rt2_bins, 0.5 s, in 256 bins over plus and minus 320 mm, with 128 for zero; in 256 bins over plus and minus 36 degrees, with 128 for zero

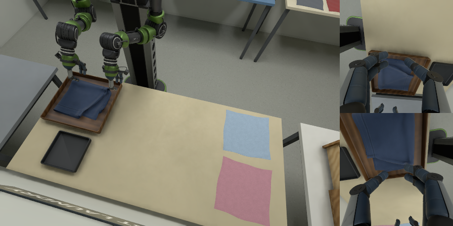R 460 -111 239, 0 0 -100, -100 6 0, 34, tips 0 -27 146, 12 25 147, -12 25 147. L 462 108 238, 0 0 -100, 100 4 0, 34, tips 0 26 145, 12 -26 147, -12 -25 147. Base. Camera 960 505 1016, -46 -9 -88, -25 97 3

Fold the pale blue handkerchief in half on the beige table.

0 128 128 128 128 128 128 186 128 128 128 128 128 128 128 128 128 128 128 128 128 128 128 186 128 128 128 128 128 128 128 128 128 127 181 128
